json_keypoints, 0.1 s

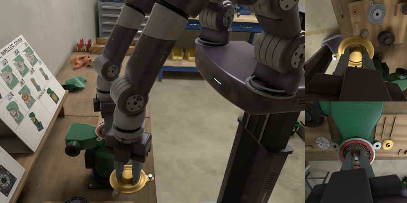R 483 4 208, 0 0 -100, 0 -100 0, 21. L 458 267 257, -1 0 -100, 86 -52 0, 33. Base. Camera 531 716 732, -23 -83 -50, -97 23 6
{"right": {"points": [483.9, 4.2, 327.7, 483.4, 24.6, 207.7, 483.4, -16.2, 207.6]}, "left": {"points": [458.5, 267.1, 377.3, 480.3, 252.9, 257.2, 434.8, 280.5, 257.4]}, "base": [0.0, 0.0, 0.000]}

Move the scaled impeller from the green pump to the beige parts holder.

{"right": {"points": [483.5, 4.1, 330.8, 483.0, 14.1, 210.8, 483.0, -5.9, 210.8]}, "left": {"points": [458.4, 267.1, 378.2, 475.9, 255.6, 258.1, 439.1, 277.9, 258.3]}, "base": [0.0, -0.1, 0.000]}
